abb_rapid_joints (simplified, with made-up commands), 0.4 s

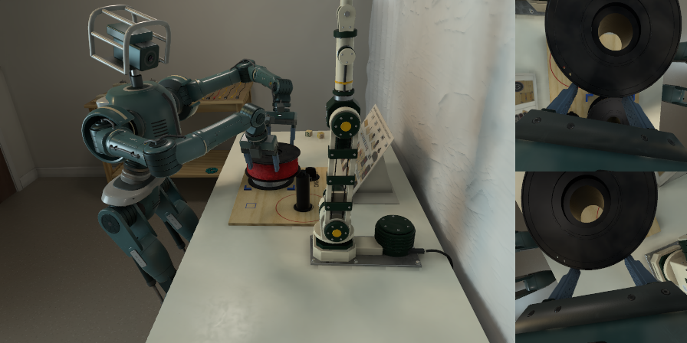R joints 92 30 -83 90 -80 81 -29, 492 -50 234, 0 32 -95, 100 -1 0, 80. L joints 107 44 -104 94 -65 72 -45, 494 150 233, 0 -33 -95, -100 1 -1, 80. Torso joints 385. Base. Camera 875 -1164 786, -31 85 -44, 95 31 -6
T_ROB_R: MoveAbsJ [91.8,29.9,-83.3,90.5,-79.5,81.3,-28.9], v10, fine, tool0;
T_ROB_R: g_MoveTo 80.4;
T_ROB_L: MoveAbsJ [106.7,43.7,-104.3,94.0,-65.3,72.5,-44.6], v10, fine, tool0;
T_ROB_L: g_MoveTo 79.8;
Set_torso [384.6];
Set_base [0.0,0.0,0.0];

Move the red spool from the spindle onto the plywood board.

T_ROB_R: MoveAbsJ [87.9,37.0,-84.9,103.3,-80.5,77.6,-32.0], v200, fine, tool0;
T_ROB_R: g_MoveTo 80.0;
T_ROB_L: MoveAbsJ [108.7,50.0,-110.1,116.8,-74.8,60.7,-22.0], v300, fine, tool0;
T_ROB_L: g_MoveTo 79.4;
